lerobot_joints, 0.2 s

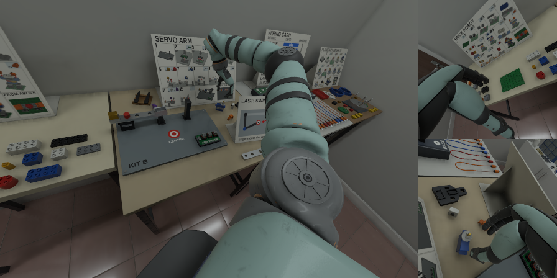R joints 102 87 -102 62 -130 131 -62, 476 -603 913, 18 -12 -98, -97 -15 -16, 36, tips 13 15 105, 18 63 105, 3 64 105. L joints 106 89 -54 118 123 -107 90, 492 252 1102, 0 0 -100, -100 0 0, 81, tips 13 10 103, 18 -89 104, 3 -90 105. Torso joints 155. Base. Head -49 41. Camera 175 -65 1262, 32 -57 -75, -73 -65 19
{"right_j1.pos": 102.0, "right_j2.pos": 87.1, "right_j3.pos": -102.1, "right_j4.pos": 61.8, "right_j5.pos": -129.6, "right_j6.pos": 131.2, "right_j7.pos": -61.6, "right_grip.pos": 44, "right_thumb_x.pos": 13.0, "right_thumb_y.pos": 15.1, "right_thumb_z.pos": 104.6, "right_index_x.pos": 17.6, "right_index_y.pos": 63.2, "right_index_z.pos": 105.1, "right_middle_x.pos": 3.5, "right_middle_y.pos": 63.6, "right_middle_z.pos": 105.3, "left_j1.pos": 105.8, "left_j2.pos": 89.4, "left_j3.pos": -53.9, "left_j4.pos": 118.3, "left_j5.pos": 123.3, "left_j6.pos": -107.4, "left_j7.pos": 90.3, "left_grip.pos": 100, "left_thumb_x.pos": 12.7, "left_thumb_y.pos": 10.3, "left_thumb_z.pos": 103.3, "left_index_x.pos": 17.8, "left_index_y.pos": -89.0, "left_index_z.pos": 104.3, "left_middle_x.pos": 3.5, "left_middle_y.pos": -89.5, "left_middle_z.pos": 105.2, "t1.pos": 154.5, "forward.pos": 0.0, "left.pos": 0.0, "turn_left.pos": 0.0, "pan.pos": -49.1, "tilt.pos": 40.7}

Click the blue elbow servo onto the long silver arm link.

{"right_j1.pos": 103.9, "right_j2.pos": 87.5, "right_j3.pos": -105.4, "right_j4.pos": 67.1, "right_j5.pos": -134.2, "right_j6.pos": 128.4, "right_j7.pos": -70.4, "right_grip.pos": 45, "right_thumb_x.pos": 13.1, "right_thumb_y.pos": 14.8, "right_thumb_z.pos": 104.6, "right_index_x.pos": 17.6, "right_index_y.pos": 63.2, "right_index_z.pos": 105.0, "right_middle_x.pos": 3.5, "right_middle_y.pos": 63.3, "right_middle_z.pos": 105.6, "left_j1.pos": 105.8, "left_j2.pos": 89.4, "left_j3.pos": -53.8, "left_j4.pos": 118.3, "left_j5.pos": 123.3, "left_j6.pos": -107.4, "left_j7.pos": 90.3, "left_grip.pos": 100, "left_thumb_x.pos": 12.7, "left_thumb_y.pos": 10.3, "left_thumb_z.pos": 103.3, "left_index_x.pos": 17.8, "left_index_y.pos": -89.0, "left_index_z.pos": 104.3, "left_middle_x.pos": 3.5, "left_middle_y.pos": -89.5, "left_middle_z.pos": 105.2, "t1.pos": 154.5, "forward.pos": 0.0, "left.pos": 0.0, "turn_left.pos": 0.0, "pan.pos": -49.1, "tilt.pos": 40.7}
